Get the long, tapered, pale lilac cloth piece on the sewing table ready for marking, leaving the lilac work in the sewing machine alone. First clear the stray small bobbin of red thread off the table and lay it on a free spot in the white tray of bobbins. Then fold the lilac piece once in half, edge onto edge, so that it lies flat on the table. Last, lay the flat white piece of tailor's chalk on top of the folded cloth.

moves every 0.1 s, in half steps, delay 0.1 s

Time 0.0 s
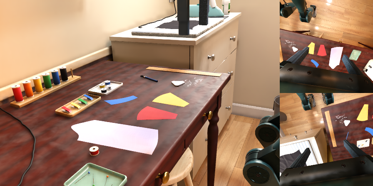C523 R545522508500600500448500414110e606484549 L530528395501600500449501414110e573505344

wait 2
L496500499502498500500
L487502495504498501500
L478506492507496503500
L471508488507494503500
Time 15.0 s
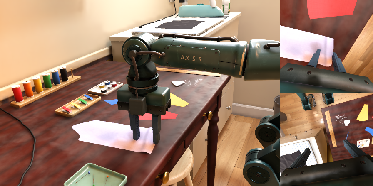C523 R546522508500600500449500414110e606485549 L499589382501600500592499460037e570536356

hold
L500508500500500500492
hold
hold
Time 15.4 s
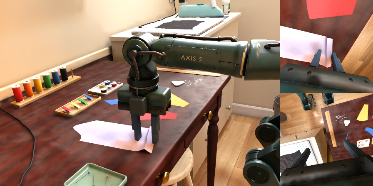C523 R546522508500600500449500414110e606485549 L499589382500600500592500460029e570536356

hold
L500508500500500500490
L500508500500500500490
hold
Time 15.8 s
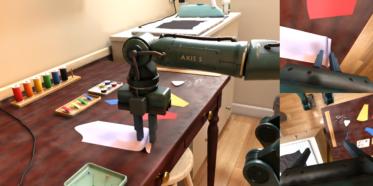C523 R546522508500600500449500414110e606485549 L499589382500600500592500460020e570536356

hold
L502508500500500500491
hold
hold
L500508500
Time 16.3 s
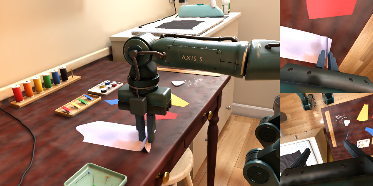C523 R546522508500600500449500414110e606485549 L500589382500600500592500460012e570536356

L500508500500500498494
L500508500500500498494
hold
L502508500500500500504
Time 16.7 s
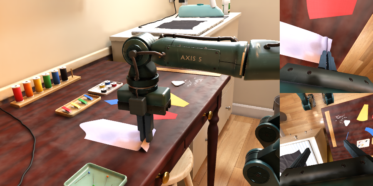C523 R546522508500600500449500414110e606485549 L499589382501600500592499460003e570536357

hold
hold
L500508500500500500495
hold
hold
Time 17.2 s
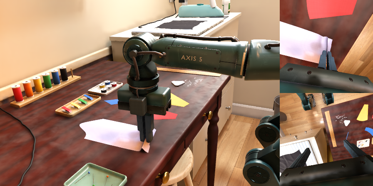C523 R546522508500600500449500414110e606485549 L499589382500600500592500460002e570536356

L502508500500500498500
hold
hold
L497488503
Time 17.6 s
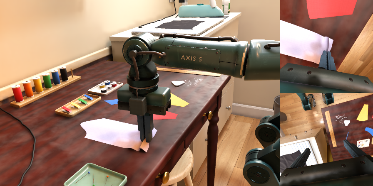C523 R546522508500600500449500414110e606485549 L499589382500600500592500460002e570536356

L491474506
L480454510
L473446516
L465448520
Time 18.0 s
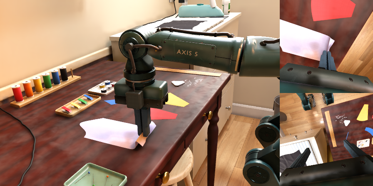C523 R545522508500600500449500414110e606485549 L497583383501600500592499460002e566534359

L460458525
L460468525
L464478522
L471486516
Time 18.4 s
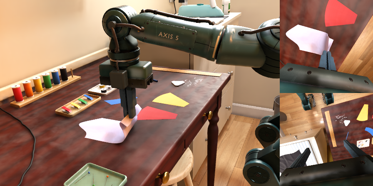C523 R545522508500600500449500414110e606485549 L488574389501600500591499460002e557532366

L480492510
L491496506
hold
hold
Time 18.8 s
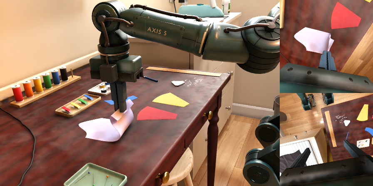C523 R545522508500600500449500414110e606485549 L485572391501600499591499459002e555532369

hold
hold
L482502510499508506500
L461506520499518513500
L445510532498526519500
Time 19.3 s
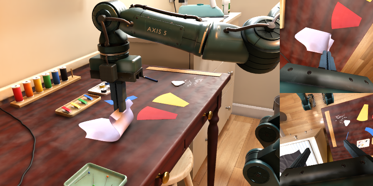C523 R545522508500600500448500414110e606485549 L482573392498600499590502456002e554532371

L440514535498528521500
L442518533499520515500
L447522528
L459522521500502502500
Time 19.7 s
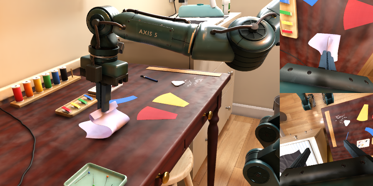C523 R545522508500600500449500414110e606485549 L470576399487599500581511442002e548533380

L474518514
L487512505
hold
L500500500
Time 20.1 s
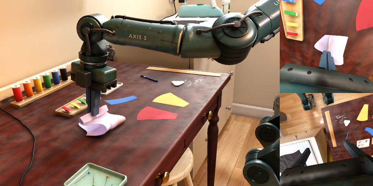C523 R545522508500600500449500414110e606485549 L465579402486599500580511442002e546532385

hold
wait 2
L494510501499500504500
L487522505499502506500
L487530505499502504500
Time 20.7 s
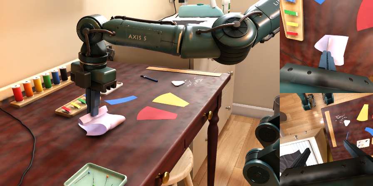C523 R545522508500600500448500414110e606485549 L464580402484599499580512441002e546533385

L490528502
L494524501500500502500
L496518501
hold
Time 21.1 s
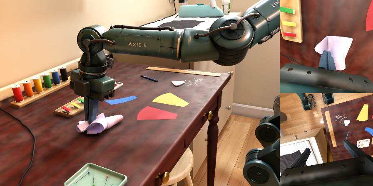C523 R545522508500600500449500414110e606485549 L463586403483598499580514441002e546534387

hold
hold
L495504503500500500512
L489502504500500500528
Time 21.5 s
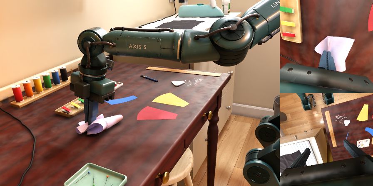C523 R546522508500600500449500414110e606485549 L462586403483598500579514441007e546534388

L485498507
L485494507498500500524
L487486507
L490476502500500500516
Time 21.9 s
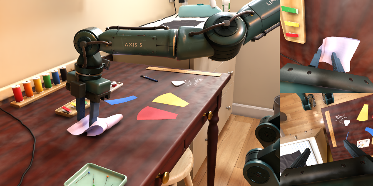C523 R545522508500600500449500414110e606485549 L459585404482598499579513441040e543531392

L496468501500502500500
L502464500500510498500
L506464499497528497500
L509470496497548495500
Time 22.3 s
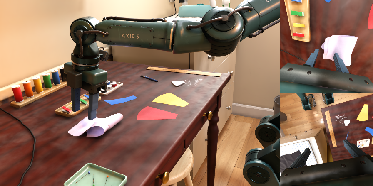C523 R545522508500600500449500414110e606485549 L459578404484599500574512433050e542529391

L519478494494560493500
L527486490494562493500
L532492487494562493500
L532494487494562493500
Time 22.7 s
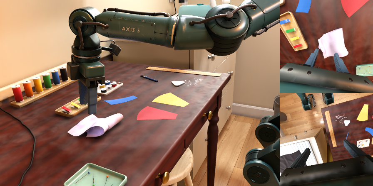C523 R545522508500600500449500414110e606485549 L464574402489599502538506408050e544528386

L532496487494564493500
L532498487494562493500
L532498487494560493500e510492469
L528500488494556493500
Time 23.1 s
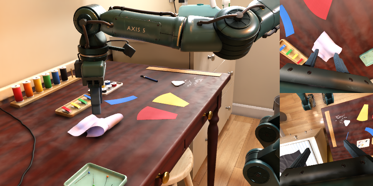C523 R545522508500600500449500414110e606485549 L471574399495600502494502400050e546528379

L524500489496546493500
L521500492497538495500
L515500493497528497500
L509500496498520498500
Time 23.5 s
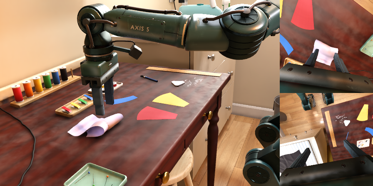C523 R545522508500600500449500414110e606485549 L475574397499600500465500406050e548527376

L506500499500510498500
hold
hold
hold
L498506500500510500500
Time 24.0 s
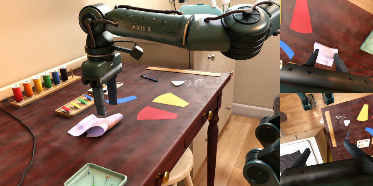C523 R545522508500600500449500414110e606485549 L476574397500600500461500408050e548527375

L498516502500520500500
L498532502498522500500
L498542502498516500500
L498550500500508500500
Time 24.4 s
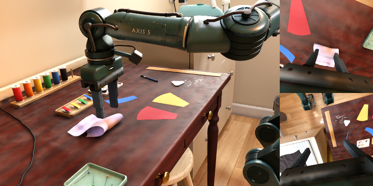C523 R545522508500600500449500414110e606485549 L476578397500600499450499414050e548528376

L498550500
L500542500
L500528500
L500514500
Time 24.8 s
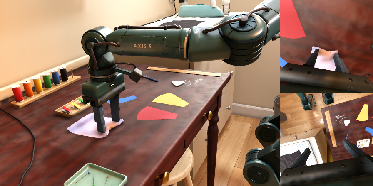C523 R545522508500600500449500414110e606485549 L476588397500600500448500415050e549531378

hold
hold
L500484500
L502460502
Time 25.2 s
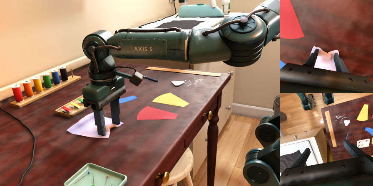C523 R545522508500600500449500414110e606485549 L476587397500600500448500415050e549531378

L508430510
L517418523500500500514
L534434544500498502500
L551462567502494502500
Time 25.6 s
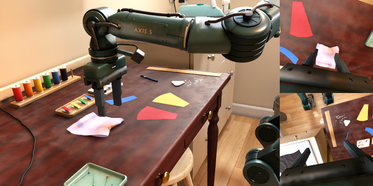C523 R545522508500600500448500414110e606485549 L479573402499600500448499414063e549528374

L560488579502492502500
L563502585502490502500
L565510586502490502500
L565510584502490502500
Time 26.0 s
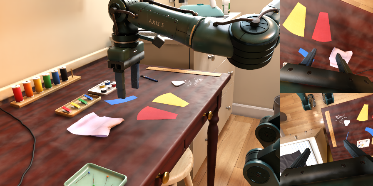C523 R545522508500600500449500414110e606485549 L493572420497600501454499411064e552533373

L563508585502492502500e503522516
L563508585502492502500
L563508585500492502500e495516524
L563508585502490502500e491512526
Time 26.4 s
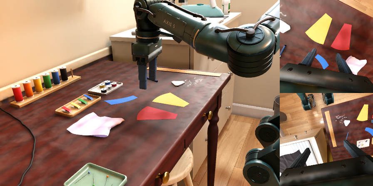C523 R545522508500600500449500414110e606485549 L506573437494600501460499408064e552537377

L563508585503490503500e488508529
L563508583502492502500e487508535
L560508579502492502500e486506540
L554506572502492502500e486504542
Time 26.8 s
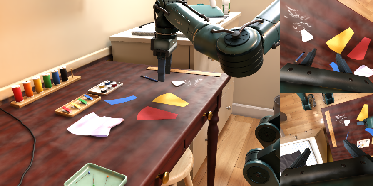C523 R545522508500600500449500414110e606484549 L519575455492600502466499406064e550539385

L546506562502494502500e490510541
L537504549502494502500e491506535
L528504537e491498524
L520502524500498500500e491494516
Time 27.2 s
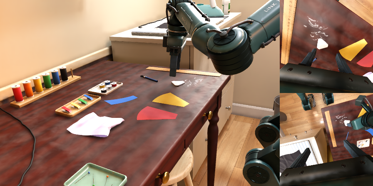C523 R545522508500600500449500414110e606485549 L528576466490599503470500405064e548540392

L511500512
L503500503
hold
hold
L498520500
